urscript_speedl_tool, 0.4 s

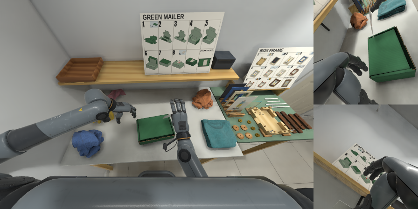R 87 462 319, -10 38 92, -5 -93 37, 76, tips 17 0 123, 28 92 125, 6 92 125, -17 92 121. L -178 540 304, -10 99 -10, -81 -14 -57, 75, tips 17 -1 124, 28 -92 125, 6 -92 125, -17 -92 121. Base. Head 0 53. Camera 715, 0 80 60, 100 0 0

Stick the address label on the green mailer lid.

speedl(in_tool([0.133, 0.003, 0.009, 0.00, 0.13, -0.05]), a=5) # right
rq_move(53) # right
set_thumb([0.000, 0.000, 0.000]) # right
set_index([0.000, 0.000, 0.000]) # right
set_middle([0.000, 0.000, 0.000]) # right
set_ring([0.000, 0.000, 0.000]) # right
speedl(in_tool([0.045, -0.016, 0.015, -0.05, 0.01, 0.12]), a=5) # left
rq_move(56) # left
set_thumb([0.000, 0.000, 0.000]) # left
set_index([0.000, 0.000, 0.000]) # left
set_middle([0.000, 0.000, 0.000]) # left
set_ring([0.000, 0.000, 0.000]) # left
set_base([0.000, 0.000, 0.000])
set_head([0.00, 0.00])
